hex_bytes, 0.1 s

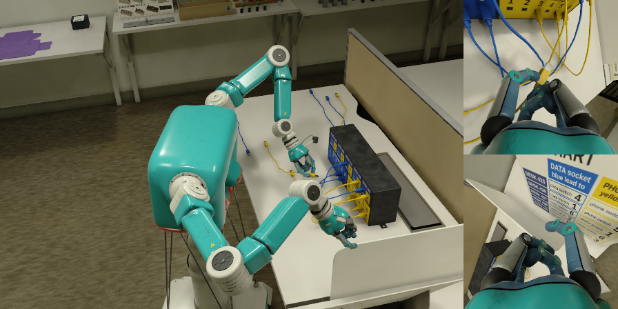R 278 991 951, 63 77 -10, -76 64 11, 0, tips 0 17 96, 19 0 123, 0 -16 69, -18 0 123. L 240 1182 1505, 49 73 -48, 52 -68 -51, 0, tips 0 -18 96, 11 0 121, 0 16 68, -13 0 121. Base. Camera 2014, -4 58 81, 100 7 0

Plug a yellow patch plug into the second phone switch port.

800800800800800800FFF80080080080080080080080080080080080080087B86982D8BB729FFF800800800800800800800800800800800800800800800
